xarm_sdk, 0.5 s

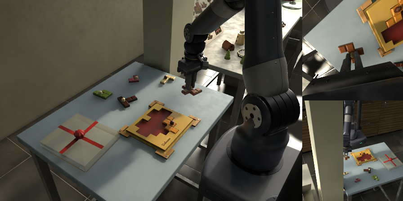R 383 -182 75, 0 0 -100, 31 95 0, 13. Base. Camera 2 622 660, 46 -65 -60, -81 -58 0
arm.set_servo_cartesian([382.6, -182.1, 75.5, 179.9, 0.2, 162.2])
arm.set_gripper_position(99)
base.move(0.0, 0.0, 0.0)

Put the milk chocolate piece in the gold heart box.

arm.set_servo_cartesian([381.8, -139.2, 75.3, 180.0, 0.1, 182.2])
arm.set_gripper_position(74)
